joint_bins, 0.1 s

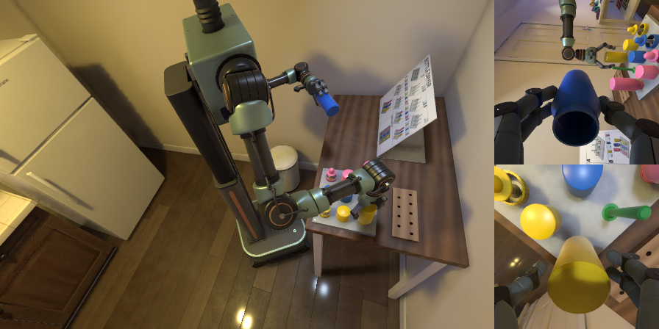R joints -11 36 101 35 -88 -6, 369 -412 109, 1 -1 -100, 98 21 0, 73, tips 0 -46 145, 12 44 147, -12 45 146. L joints -3 5 95 95 -89 -88, 402 31 298, 1 -100 0, 0 0 -100, 48, tips 0 33 146, 12 -31 147, -12 -32 147. Torso joints 940. Base. Camera 34 -750 994, -3 64 -77, 94 -24 -23

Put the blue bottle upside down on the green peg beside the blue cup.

127 133 133 133 125 132 150 128 128 128 128 128 128 128 128 128 128 128 128 128 128 128 67 128 128 128 128 128 128 128 128 128 128 128 128 128
